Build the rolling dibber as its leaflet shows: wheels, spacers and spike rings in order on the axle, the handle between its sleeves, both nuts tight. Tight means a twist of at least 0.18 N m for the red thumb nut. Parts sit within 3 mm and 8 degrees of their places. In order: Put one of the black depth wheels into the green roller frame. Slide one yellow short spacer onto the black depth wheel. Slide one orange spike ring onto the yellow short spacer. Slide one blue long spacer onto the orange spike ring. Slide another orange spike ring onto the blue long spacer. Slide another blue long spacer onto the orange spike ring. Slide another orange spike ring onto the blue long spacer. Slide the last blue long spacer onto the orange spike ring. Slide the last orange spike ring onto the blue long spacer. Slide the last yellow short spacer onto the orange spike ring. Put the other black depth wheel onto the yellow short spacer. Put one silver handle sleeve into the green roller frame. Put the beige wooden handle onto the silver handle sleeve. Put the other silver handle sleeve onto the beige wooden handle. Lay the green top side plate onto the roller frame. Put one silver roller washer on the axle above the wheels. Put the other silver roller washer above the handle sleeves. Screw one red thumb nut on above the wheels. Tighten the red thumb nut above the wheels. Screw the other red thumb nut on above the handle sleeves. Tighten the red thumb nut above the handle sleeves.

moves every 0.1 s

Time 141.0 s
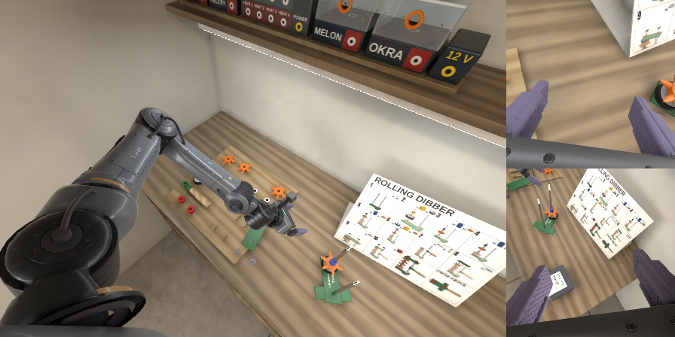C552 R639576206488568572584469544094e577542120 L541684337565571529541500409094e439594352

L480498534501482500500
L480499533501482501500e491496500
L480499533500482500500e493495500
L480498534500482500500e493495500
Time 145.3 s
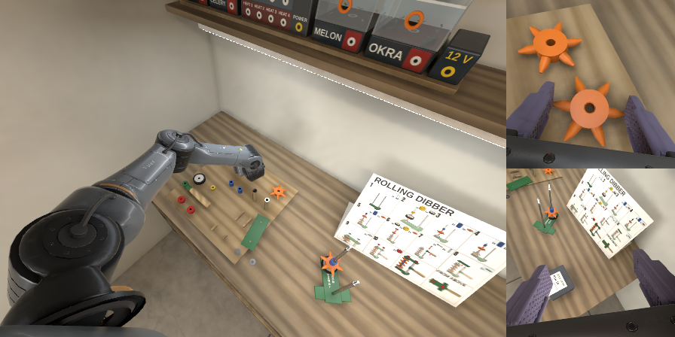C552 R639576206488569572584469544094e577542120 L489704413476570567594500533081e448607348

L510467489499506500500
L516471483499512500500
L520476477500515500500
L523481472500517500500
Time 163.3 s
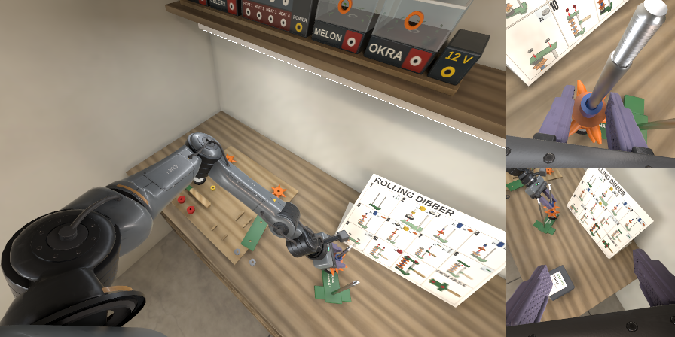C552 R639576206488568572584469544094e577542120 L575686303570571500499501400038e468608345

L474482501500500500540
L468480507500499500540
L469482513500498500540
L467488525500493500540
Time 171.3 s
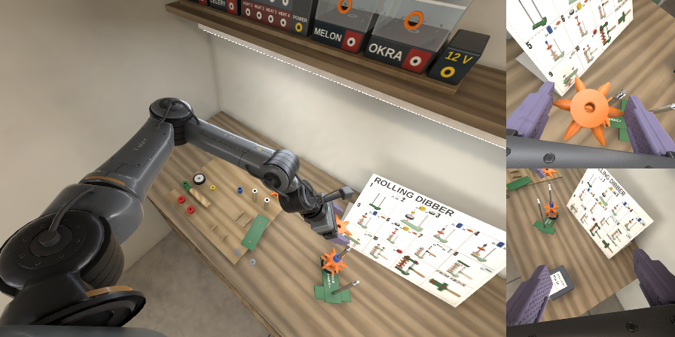C552 R639576206488569572584469544094e577542120 L568649313570571497494501400081e455588353

L508503489
L504500496
hold
hold
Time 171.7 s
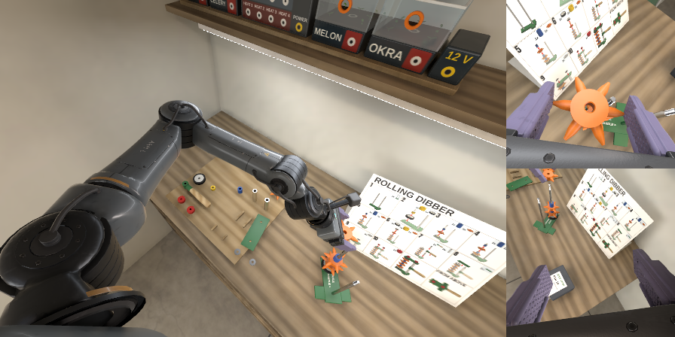C552 R639576206488569572584469544094e577542120 L570649310570571497494501400081e458589353

hold
L503500493
L507500486
L508500485
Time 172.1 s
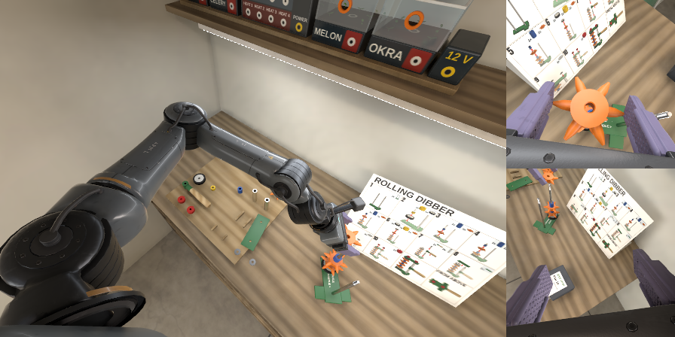C552 R639576206488569572584469544094e577542120 L572649307570571496494501400081e461589352

L507499488
L506500491
L505500493
L502501496
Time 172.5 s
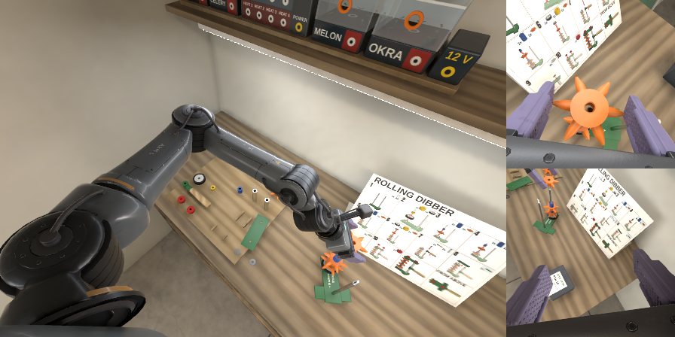C552 R639576206488569572584469544094e577542120 L575649303570571497494501400081e466590351

L501501498
L500502499
L500503499
L500505500
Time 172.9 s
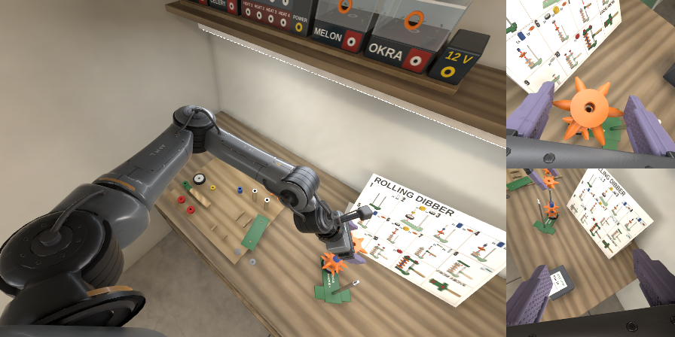C552 R639576206488568572584469544094e577542120 L575650303570571497494501400081e466591351

L500506500
L500508500
L500510500
L500511500
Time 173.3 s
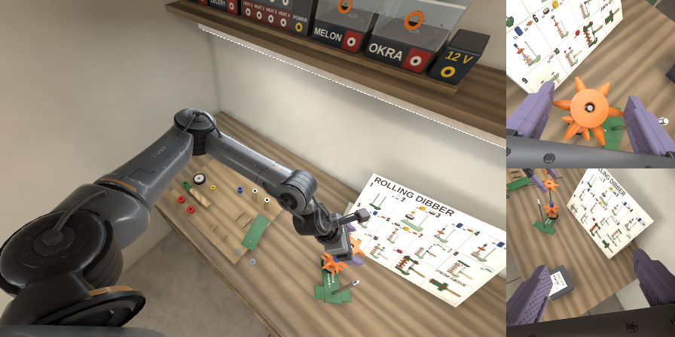C552 R639576206488568572584469544094e577542120 L575654303570571496494501400081e466593350

L500513500
L500516500
L500520500e501506498
L500528501
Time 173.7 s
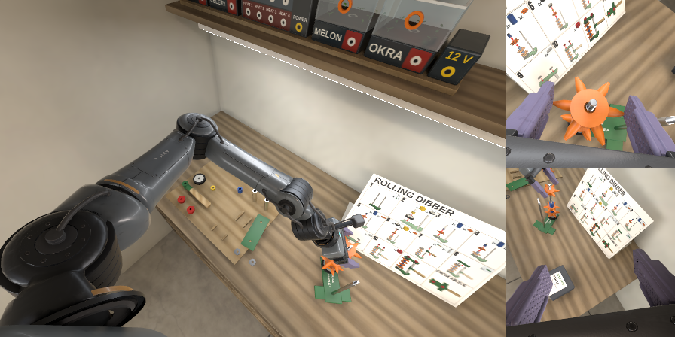C552 R639576206488568572584469544094e577542120 L575663302570571496494501400081e466595349

L500534500
L499532500
L499526500
L499520500
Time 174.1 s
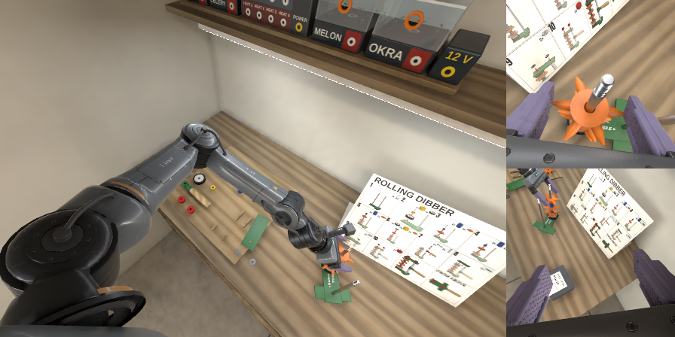C552 R639576206488569572584469544094e577542120 L575676302570571496494501400081e466602347

L499515500500500500514
L499508500
hold
hold
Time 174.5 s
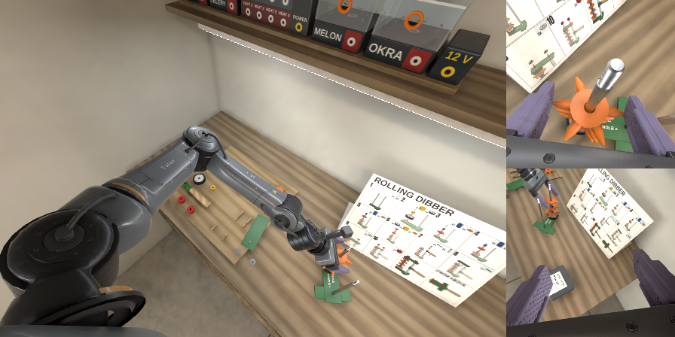C552 R639576206488569572584469544094e577542120 L575679302571571496494501400082e466604347

hold
hold
hold
hold
L488490502
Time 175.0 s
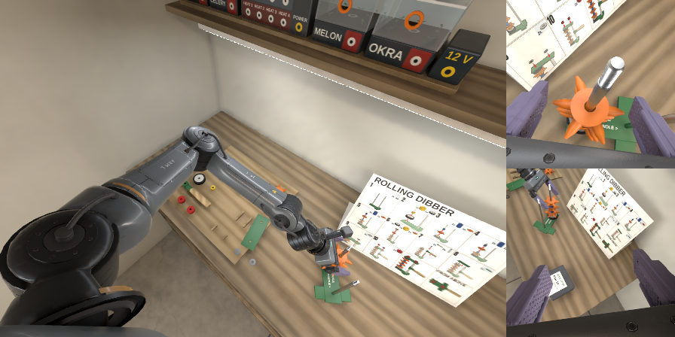C552 R639576206488569572584469544094e577542120 L574678302570571496494501400094e466604347

L476481504500500500460
L471480508500500500460
L470483511500501500460
L466489520
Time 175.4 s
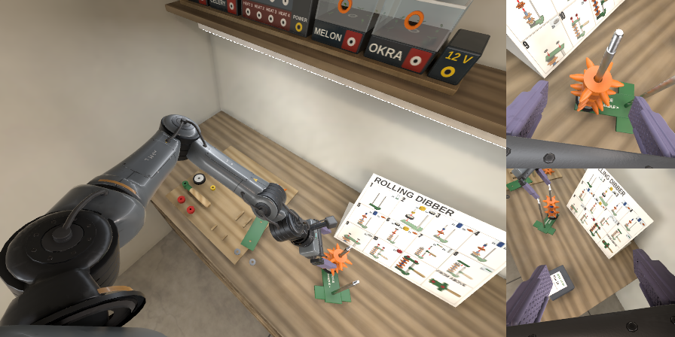C552 R639576206488568572584469544094e577542120 L561670306570571496494501400092e454598351

L462495530500501500500
L461499535500502500460
L463501537500502500468
L464502539499502500500
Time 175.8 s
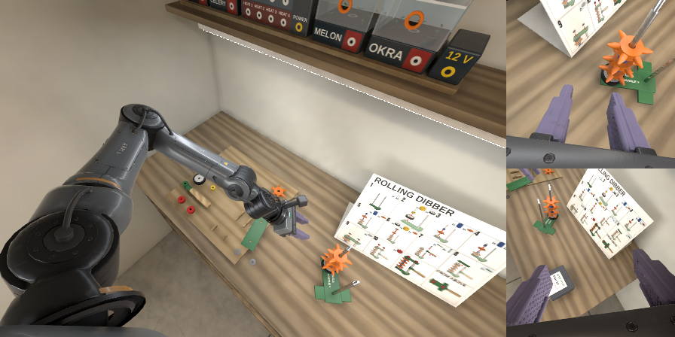C552 R639576206488568572584469544094e577542120 L543669322570571495491501400038e432591352

L465501539499502500500
L464501539500502500500
L465501539
L465501540500501500500
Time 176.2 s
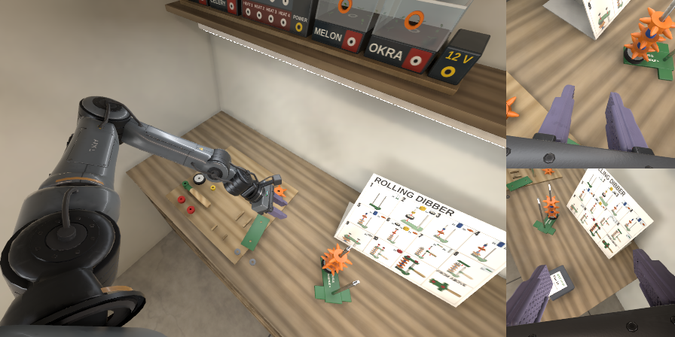C552 R639576206488568572584469544094e577542120 L527670339570571493489501401038e415584349

L465502541500502500500
L465506540500502500500
L465509538500502500500
L466515536
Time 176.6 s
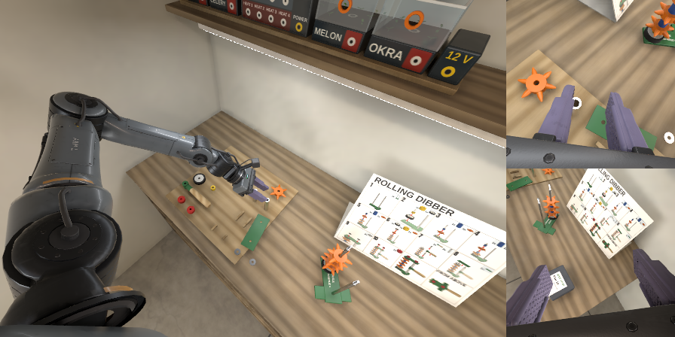C552 R639576206488568572584469544094e577542120 L513672354570571491486501401038e405579345

L468521535500501500500
L469527534500502500500
L470530532500502500500
L471531531
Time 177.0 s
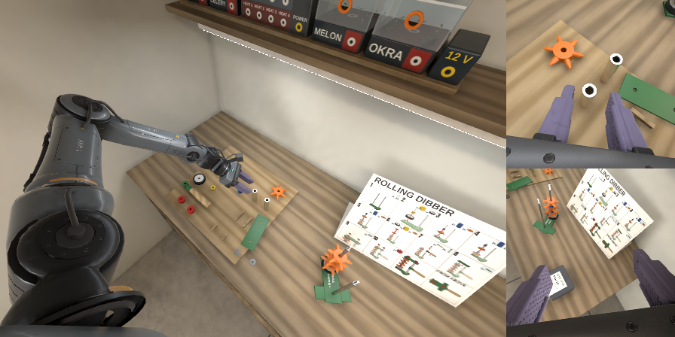C552 R639576206488568572584469544094e577542120 L497685371570571488483500401038e406580345

L473530530500501500500
L480528523
L487524514501501500500e516512506
L494514507e511506504
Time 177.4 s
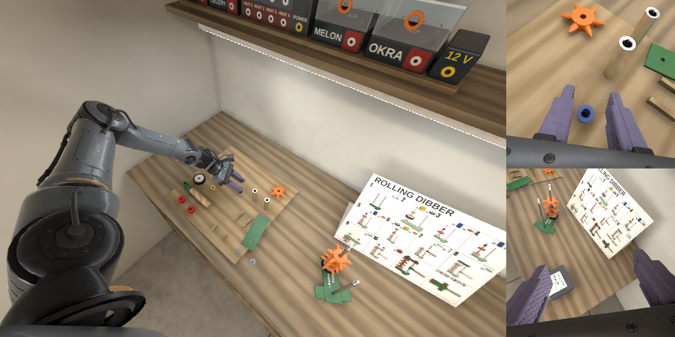C552 R639576206488569572584469544094e577542120 L489696379570571487481501402038e412586347

Le503501501
hold
hold
L499511500
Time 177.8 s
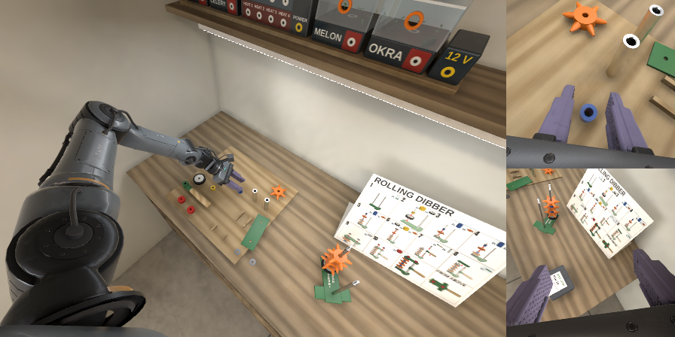C552 R639576206488568572584469544094e577542120 L489697380570571488482501402038e412587347

L498521500
L499523499
L500518500
L500510500
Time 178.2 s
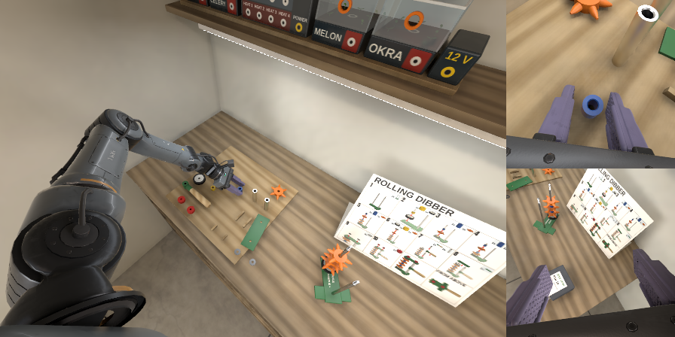C552 R639576206488569572584469544094e577542120 L489705380570571488482501402038e417593348

hold
hold
L500500500500500500471
hold
hold
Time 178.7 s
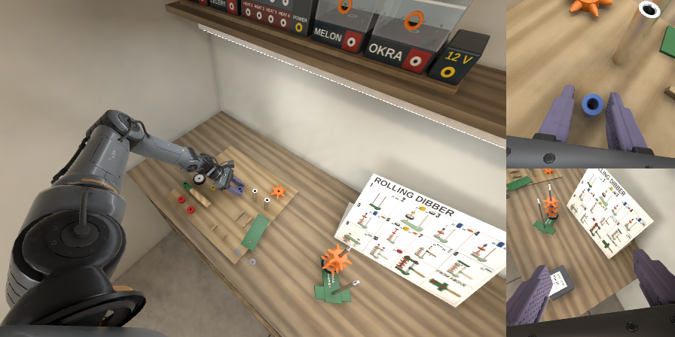C552 R639576206488568572584469544094e577542120 L489706380570571488482501402033e418593348

hold
hold
hold
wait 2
L501485498
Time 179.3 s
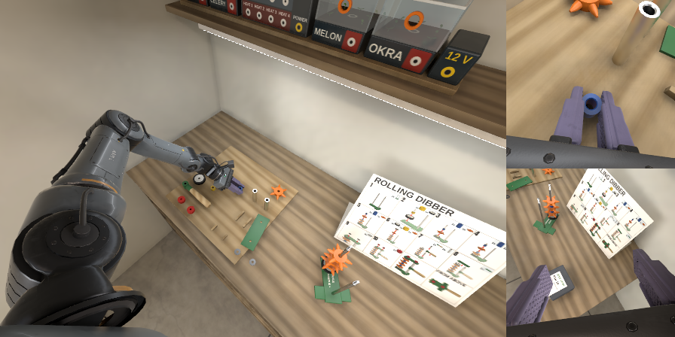C552 R639576206488568572584469544094e577542120 L489706380570571488482501402020e418593348

L503469493
L505464483
L509466471
L514470462
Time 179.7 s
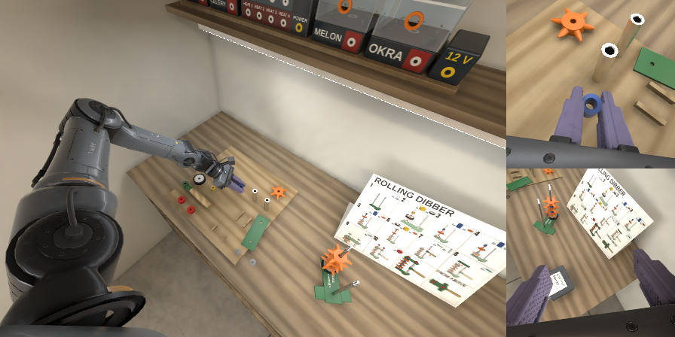C552 R639576206488568572584469544094e577542120 L491692372570571488482501402020e408583345

L517474457
L519476456
L521477457
L525476460
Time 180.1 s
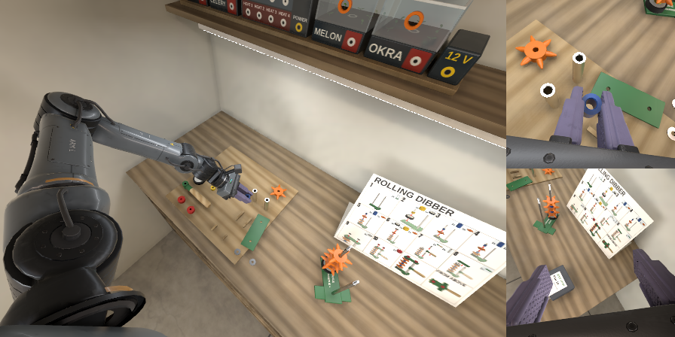C552 R639576206488568572584469544094e577542120 L500681353569571488482501402020e402578342

L529476462
L534477466
L539477469
L541477471
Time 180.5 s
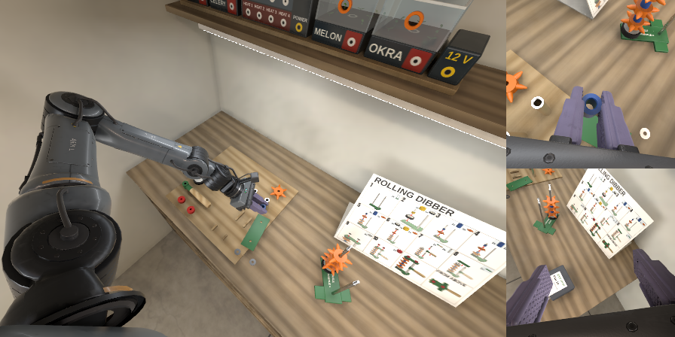C552 R639576206488568572584469544094e577542120 L515670338570571488482501402020e405579344

L541478471
L542478471
L542478471
L541478472e539506512
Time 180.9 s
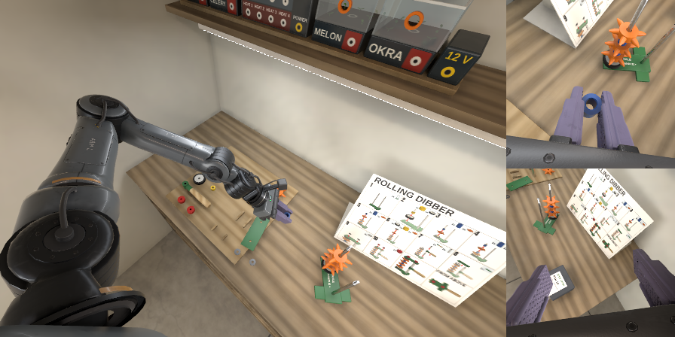C552 R639576206488569572584469544094e577542120 L534661325570571488482501402020e417584349

L540480472
L540480472
L539481471
L540482473
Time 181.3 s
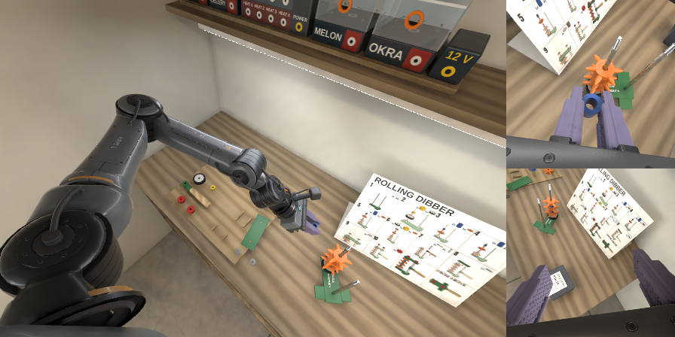C552 R639576206488569572584469544094e577542120 L552652313570571487482501402020e437585354

L539484475
L531493480
L521500487
L510503493
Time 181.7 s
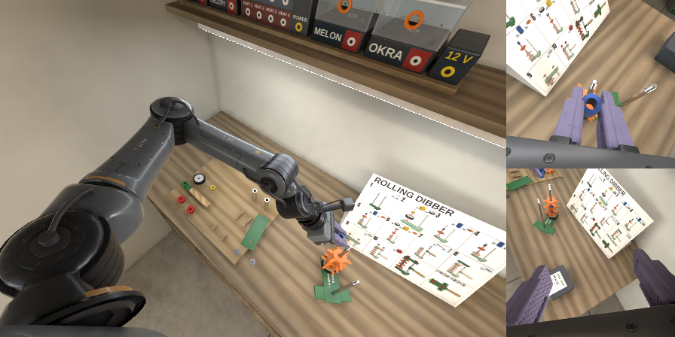C552 R639576206488569572584469544094e577542120 L565648305569571488482501402020e455587353

L504502497
hold
hold
hold
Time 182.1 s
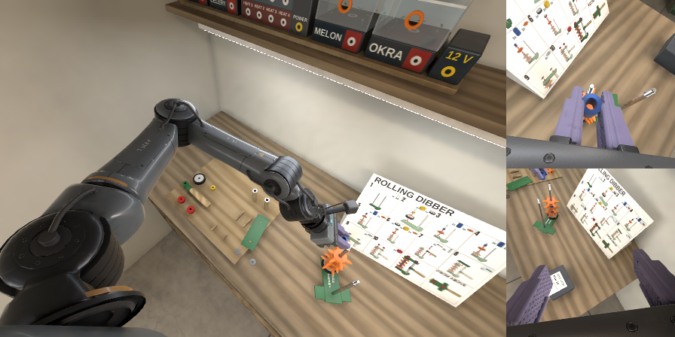C552 R639576206488568572584469544094e577542120 L567648304570571488482501402020e456588353

L509501498
L517502495
L518501495
L513501497
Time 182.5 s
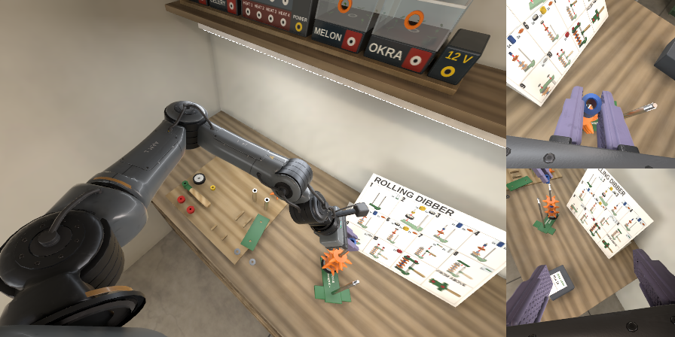C552 R639576206488569572584469544094e577542120 L573649303570571488482501402020e462589352

L508502498e509499498
L504503499e505498499
L502503500
L501504500
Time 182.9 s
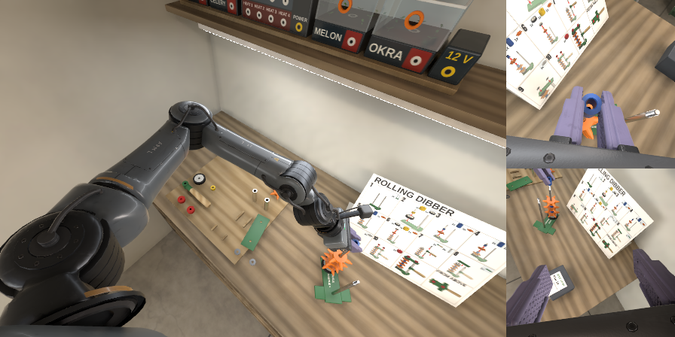C552 R639576206488568572584469544094e577542120 L575650302570571488482501402020e464588352

L500505500
L499506500
L500508500
L501510500
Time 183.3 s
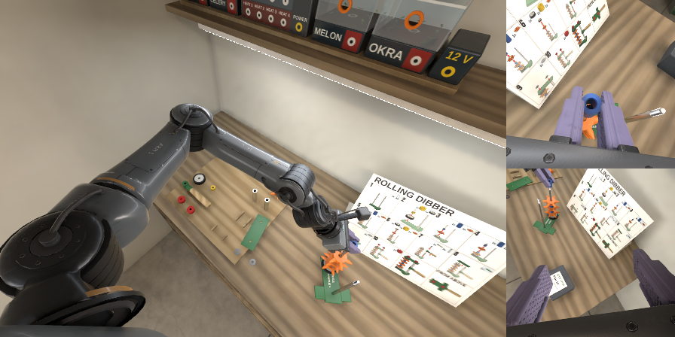C552 R639576206488568572584469544094e577542120 L575653302570571488482501402020e464590351

L500511500
L500514500
L499521500
L499526499
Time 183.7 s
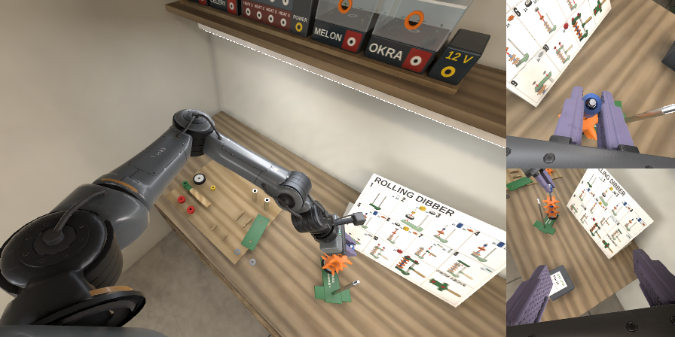C552 R639576206488568572584469544094e577542120 L575661302569571488482501402020e464593350

L500531499
L500533500
L500526500
L499517500500500500518
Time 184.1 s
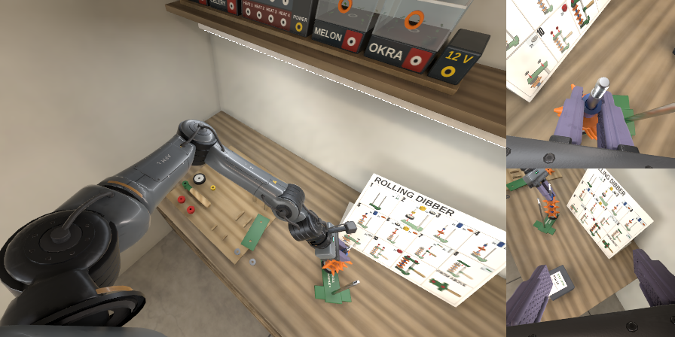C552 R639576206488569572584469544094e577542120 L575674302569571488482501402020e465600348

L499508500
L500502500
hold
hold
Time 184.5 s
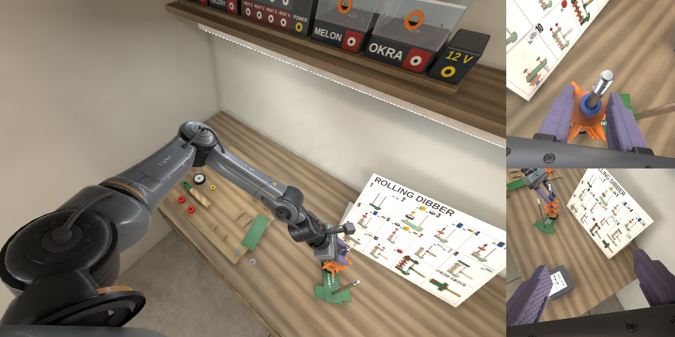C552 R639576206488569572584469544094e577542120 L575675302569571487482501402038e465601348

hold
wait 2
L488491503
L476483506500500500540
L470483511500500500540
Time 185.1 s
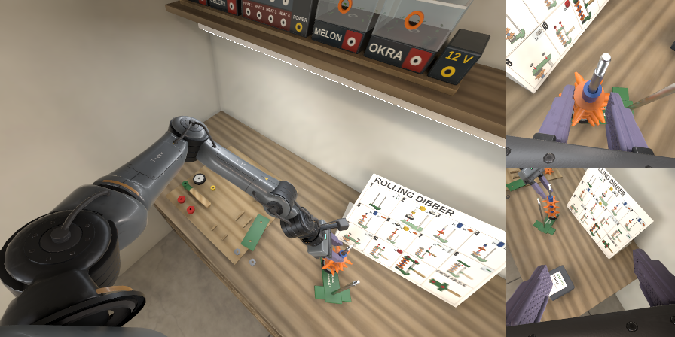C552 R639576206488568572584469544094e577542120 L568670304569571488482501402038e460599350

L471487516500500501540
L474497527501500505540e476483507
L477508538502500508538
L480514544502500509500
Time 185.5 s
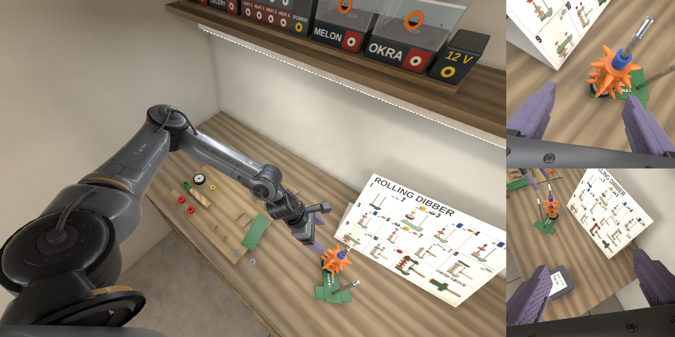C552 R639576206488568572584469544094e577542120 L556670317564576489482501402078e448592353

L481518545501500510500
L483519546501500510500
L483519546502500509500
L483518546502500509500
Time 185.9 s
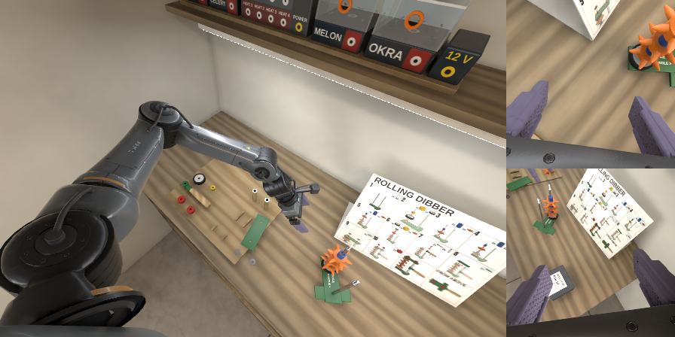C552 R639576206488568572584469544094e577542120 L549678335553584490482500402094e444590353

L483517546502499510500
L483517546502499509500e507495501
L483518546502500509500
L483518546502500509500
